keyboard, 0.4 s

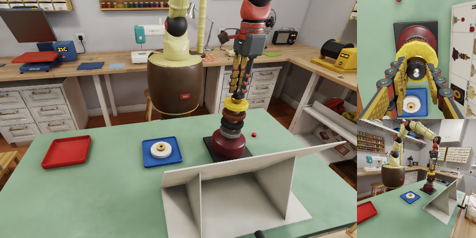R 204 272 565, 0 100 0, 20 0 -98, 30. Base. Camera 547, 0 57 82, 100 0 0

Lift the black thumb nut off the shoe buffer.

> r2 w1 q48 x29
